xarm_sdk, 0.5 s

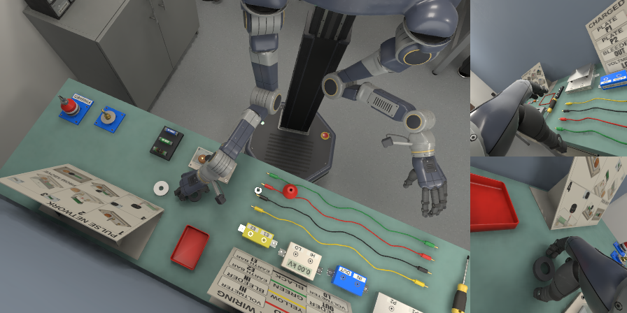R 532 -345 15, 0 0 -100, 47 -88 0, 71, tips 15 3 125, 23 89 125, 6 89 126, -10 40 66, -21 39 59. L 431 351 192, 46 19 -87, -80 -32 -50, 96, tips 15 12 123, 21 -106 124, 4 -106 125, -13 -107 122, -28 -104 102. Base. Camera 768 -118 1181, -33 -9 -94, -23 97 -2
right.set_servo_cartesian([532.0, -344.6, 15.0, 179.8, -0.1, 28.3])
right.set_gripper_position(626)
right.move_thumb(15.3, 3.1, 124.8)
right.move_index(23.3, 88.6, 125.5)
right.move_middle(5.8, 89.0, 125.6)
right.move_ring(-10.2, 40.0, 65.7)
right.move_little(-21.2, 39.4, 59.1)
left.set_servo_cartesian([431.1, 351.3, 191.6, -150.0, -0.1, -68.0])
left.set_gripper_position(850)
left.move_thumb(15.0, 12.0, 123.1)
left.move_index(21.1, -105.7, 124.2)
left.move_middle(4.0, -106.2, 125.3)
left.move_ring(-12.6, -106.9, 121.5)
left.move_little(-28.2, -104.4, 102.2)
base.move(0.0, 0.0, 0.0)

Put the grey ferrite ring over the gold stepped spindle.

right.set_servo_cartesian([532.0, -344.4, 15.1, 179.8, -0.1, 28.3])
right.set_gripper_position(499)
right.move_thumb(15.3, 7.9, 124.7)
right.move_index(23.3, 78.8, 125.5)
right.move_middle(6.8, 79.3, 125.6)
right.move_ring(-10.2, 39.9, 65.7)
right.move_little(-21.6, 39.6, 58.3)
left.set_servo_cartesian([431.3, 351.2, 191.6, -150.0, -0.1, -68.0])
base.move(0.1, 0.0, 0.0)
